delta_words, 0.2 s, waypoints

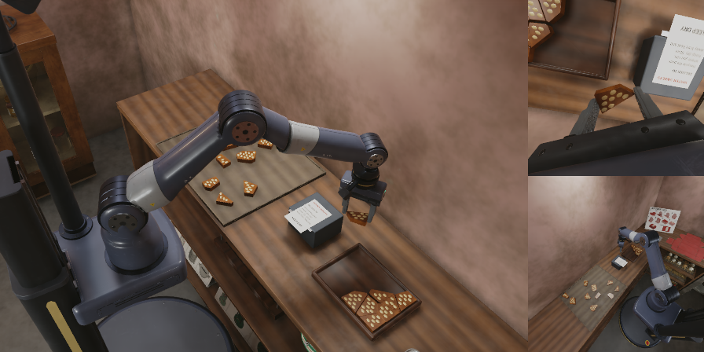R 254 1000 892, 0 100 -1, -89 0 46, 61. Base. Camera 1130, 0 69 72, 100 0 0

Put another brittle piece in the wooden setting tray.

R right 18 up 1 near 29 cw 9 tipright 1 close 4 B500500500
